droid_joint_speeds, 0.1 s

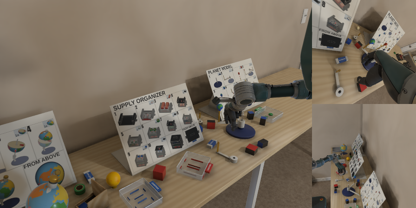R joints 17 38 -52 105 -1 -88 86, 449 -195 142, -6 -8 -99, 81 -59 0, 45, tips 15 17 125, 24 77 125, 6 77 125, -10 40 66, -22 39 60. Torso joints 906. Base. Camera -100 639 709, 72 -54 -44, -61 -79 -2

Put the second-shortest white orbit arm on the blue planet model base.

[-0.20, -0.25, -0.05, -0.08, -0.25, -0.31, 0.77, 0.53, 0.000, 0.000, 0.000, 0.000, 0.000, 0.000, 0.000, 0.000, 0.000, 0.000, 0.000, 0.000, 0.000, 0.000, 0.000, 0.001, 0.000, 0.000, 0.00]
